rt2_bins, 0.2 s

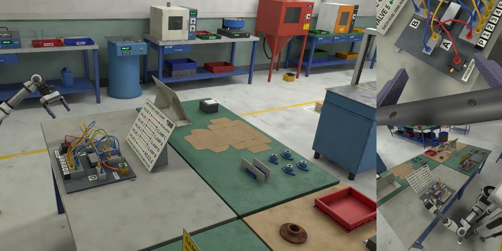R 646 322 238, 47 -44 -76, -69 -73 0, 110. Base. Camera 648 -1529 1003, 36 83 -43, 93 -37 5

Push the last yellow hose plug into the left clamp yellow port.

1 128 128 128 128 128 128 0 128 128 128
